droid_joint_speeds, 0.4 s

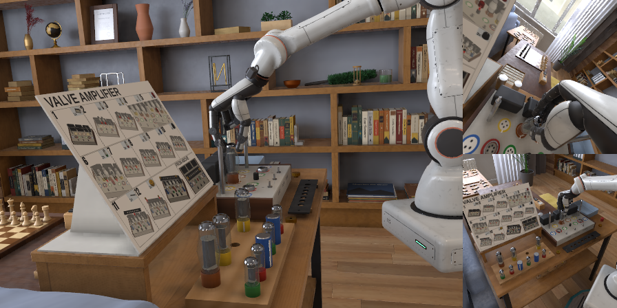R joints 25 -2 113 -19 37 6, 568 -239 946, 0 0 -100, 83 -56 0, 23, tips 21 42 177, 34 86 179, 9 86 178, -14 61 80, -31 59 72. Torso joints 377. Base. Camera 699 1028 1178, -10 -98 -20, -99 12 -6

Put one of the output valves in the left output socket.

[0.00, 0.00, 0.00, 0.00, 0.00, 0.00, 0.79, -0.001, -0.031, 0.005, 0.003, 0.020, 0.003, 0.000, 0.019, 0.004, 0.000, 0.000, 0.000, 0.000, 0.000, 0.000, 0.000, 0.000, 0.000, 0.000]
